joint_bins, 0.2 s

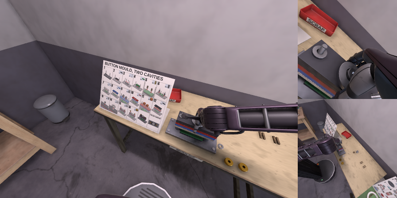R joints 111 28 -126 126 -130 67 -68, 460 -51 122, 0 0 -100, 100 -1 0, 75, tips 13 -4 105, 17 83 105, 3 83 105, -10 83 102, -23 84 88. Torso joints 677. Base. Camera 124 32 559, 63 30 -72, 43 -90 0

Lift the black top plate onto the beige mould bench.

128 128 128 128 128 128 128 229 128 129 128 128 126 128 128 126 128 128 125 128 128 127 129 128 128 128 128
